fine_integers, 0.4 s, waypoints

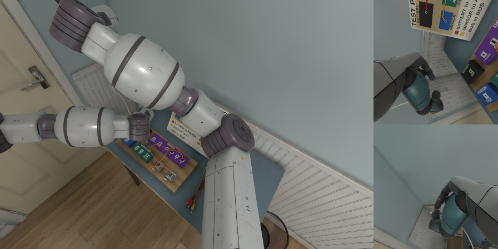R 764 289 640, 40 75 -53, 88 -47 0, 3, tips 26 40 134, 28 70 136, 9 56 78. L 733 213 235, 26 75 -60, -92 38 8, 19, tips 24 -31 134, 25 -86 135, 9 -54 93. Base. Camera 233 -125 910, 60 9 -80, 18 -98 3
76430,28932,63957,-20422,-12299,-11282,291,2632,4006,13372,2759,7029,13643,896,5645,7840,73259,21342,23467,-12485,19557,7124,1872,2393,-3092,13355,2541,-8570,13532,875,-5437,9272,0,0,0

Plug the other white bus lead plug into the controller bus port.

76434,28929,63963,-20420,-12300,-11280,0,2792,5064,12900,2869,6060,13090,898,5634,7776,73784,23961,22945,-13692,19043,7667,1951,2396,-3040,13355,2544,-8581,13528,874,-5437,9262,-4,3,-3
